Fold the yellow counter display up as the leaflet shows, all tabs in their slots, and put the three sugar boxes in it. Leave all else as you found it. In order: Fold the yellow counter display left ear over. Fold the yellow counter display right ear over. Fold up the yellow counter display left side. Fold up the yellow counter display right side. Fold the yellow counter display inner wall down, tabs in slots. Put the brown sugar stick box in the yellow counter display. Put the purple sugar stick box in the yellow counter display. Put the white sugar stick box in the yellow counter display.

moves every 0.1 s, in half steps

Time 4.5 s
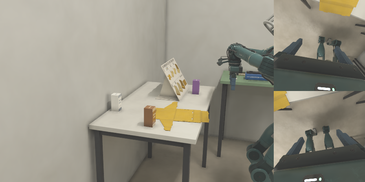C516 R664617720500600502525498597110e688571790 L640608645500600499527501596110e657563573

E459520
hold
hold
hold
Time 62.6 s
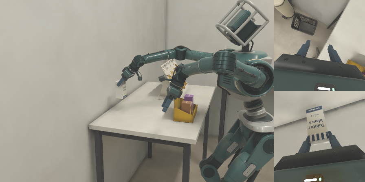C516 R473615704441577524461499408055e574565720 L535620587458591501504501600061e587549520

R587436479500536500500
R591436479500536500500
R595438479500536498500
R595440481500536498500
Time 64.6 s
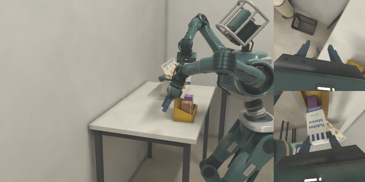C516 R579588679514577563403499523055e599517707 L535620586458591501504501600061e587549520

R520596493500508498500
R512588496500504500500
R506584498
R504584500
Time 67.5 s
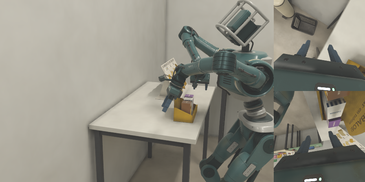C516 R599616674517577562404499527061e580534702 L535620587458591501504501600061e588549520

hold
hold
hold
hold
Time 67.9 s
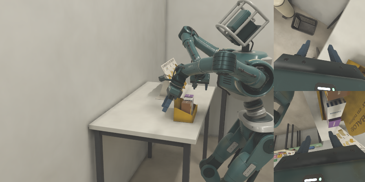C516 R599616674517577562404500527061e580534702 L535620587458591501504501600061e588549520

hold
hold
hold
hold
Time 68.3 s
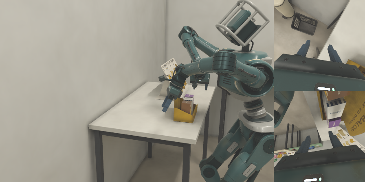C516 R599616674517577562404500527061e580534702 L535620586458591501504501600061e588549520

done
